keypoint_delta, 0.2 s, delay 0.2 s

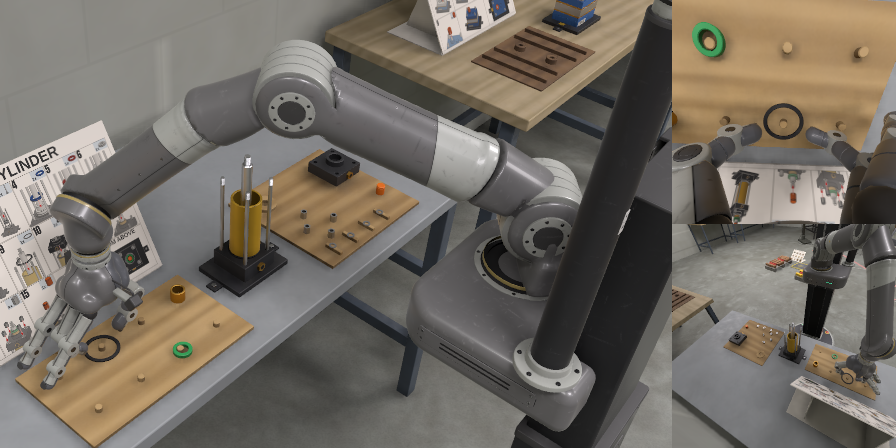R -300 1069 1009, 0 100 0, -62 0 -78, 55, tips 0 -40 164, 30 125 157, 0 38 166, -30 124 157. Base. Camera 1101, 6 62 79, 100 -10 0

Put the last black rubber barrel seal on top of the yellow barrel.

R501525500502501504497501497t500499500i500500500m500500500r500501500
